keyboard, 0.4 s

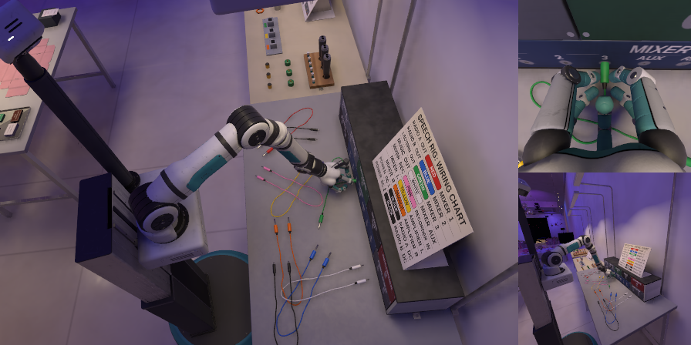R 193 1332 770, 67 74 5, -56 54 -63, 26, tips 0 -25 147, 24 -8 147, 10 15 146, 12 -17 93, -17 -5 146. Base. Camera 2225, -11 84 53, 99 13 0

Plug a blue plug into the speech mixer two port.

> a18 r50 x1
